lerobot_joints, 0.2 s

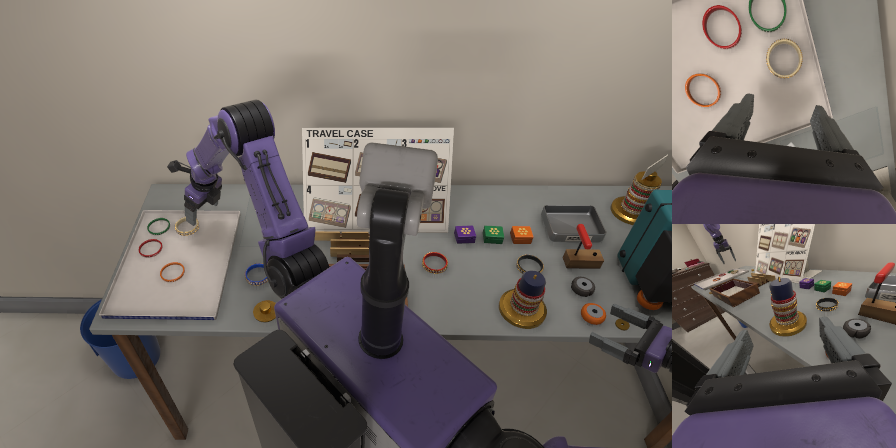R joints 82 45 73 59 152 92 -138, 583 -179 877, -8 97 -21, 100 8 0, 94. L joints 169 37 -82 100 6 -30 -146, 99 751 869, -9 29 -95, 95 31 0, 80. Torso joints 671. Base. Camera -271 -296 1858, 44 55 -71, 76 -65 -2
{"right_j1.pos": 81.8, "right_j2.pos": 44.6, "right_j3.pos": 72.9, "right_j4.pos": 59.4, "right_j5.pos": 152.0, "right_j6.pos": 91.6, "right_j7.pos": -138.0, "right_grip.pos": 100, "left_j1.pos": 168.5, "left_j2.pos": 36.9, "left_j3.pos": -82.1, "left_j4.pos": 100.0, "left_j5.pos": 6.2, "left_j6.pos": -30.1, "left_j7.pos": -145.9, "left_grip.pos": 86, "t1.pos": 671.4, "forward.pos": 0.0, "left.pos": 0.0, "turn_left.pos": 0.0}

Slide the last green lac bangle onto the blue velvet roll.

{"right_j1.pos": 81.8, "right_j2.pos": 44.6, "right_j3.pos": 72.9, "right_j4.pos": 59.4, "right_j5.pos": 152.0, "right_j6.pos": 91.6, "right_j7.pos": -138.0, "right_grip.pos": 100, "left_j1.pos": 171.0, "left_j2.pos": 46.4, "left_j3.pos": -88.1, "left_j4.pos": 85.3, "left_j5.pos": 12.1, "left_j6.pos": -35.8, "left_j7.pos": -152.8, "left_grip.pos": 86, "t1.pos": 671.4, "forward.pos": 0.1, "left.pos": -0.1, "turn_left.pos": 0.0}
